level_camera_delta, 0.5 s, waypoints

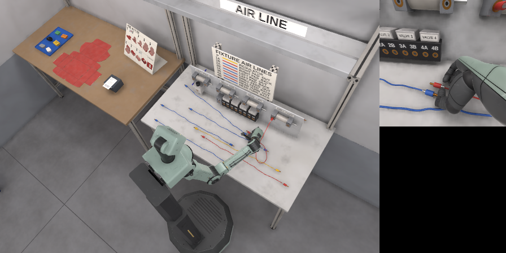R 168 1923 1016, -34 85 41, 76 0 65, 11, tips 22 35 129, 23 77 130, 8 53 90, -14 49 80. Base. Camera 1925, -13 86 50, 99 15 0

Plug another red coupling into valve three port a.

R495500505500500500501t499500500i500500500m500500500r500500500 B500500500
